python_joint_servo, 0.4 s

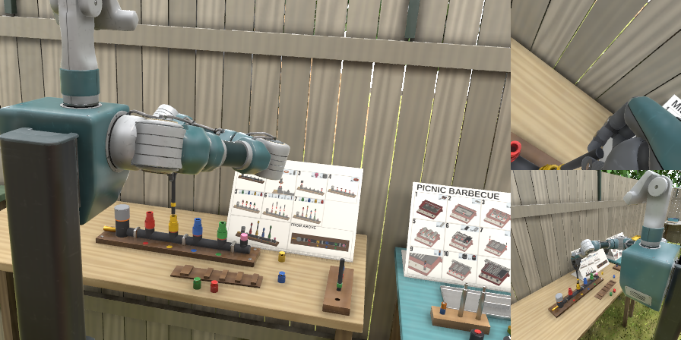R joints 73 33 -77 116 42 -92 76, 525 -13 241, 1 0 -100, 100 1 1, 0, tips 16 37 123, 16 57 124, 7 45 63, -10 43 56, -22 42 51. Torso joints 819. Base. Camera -869 -568 745, 93 20 -30, 22 -97 5
arm.servo_j([1.276, 0.579, -1.340, 2.028, 0.730, -1.598, 1.331])
arm.gripper.move(0.000)
arm.move_thumb(0.016, 0.037, 0.123)
arm.move_index(0.016, 0.057, 0.124)
arm.move_middle(0.007, 0.045, 0.063)
arm.move_ring(-0.010, 0.043, 0.056)
arm.move_little(-0.022, 0.042, 0.051)
torso.move(0.819)
base.move(0.000, 0.000, 0.000)

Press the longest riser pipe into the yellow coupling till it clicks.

arm.servo_j([1.263, 0.579, -1.355, 2.037, 0.689, -1.593, 1.343])
arm.move_thumb(0.020, 0.064, 0.111)
arm.move_index(0.021, 0.031, 0.111)
arm.move_ring(-0.011, 0.043, 0.056)
arm.move_little(-0.022, 0.042, 0.050)
